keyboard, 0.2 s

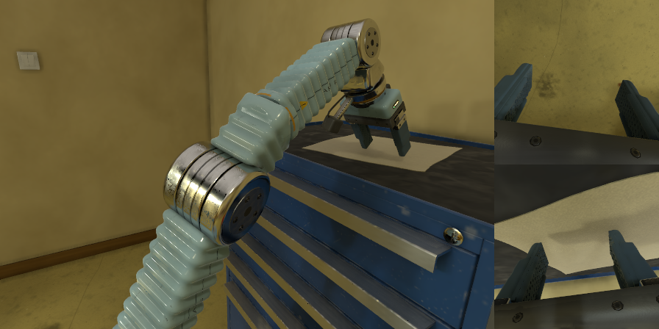R 274 134 594, 50 79 36, -59 0 81, 69. L -707 191 422, 0 100 0, -87 0 -50, 94. Camera 1126, 0 29 96, 100 0 0

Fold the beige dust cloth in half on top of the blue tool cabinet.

R> d2 f11 w1 e1
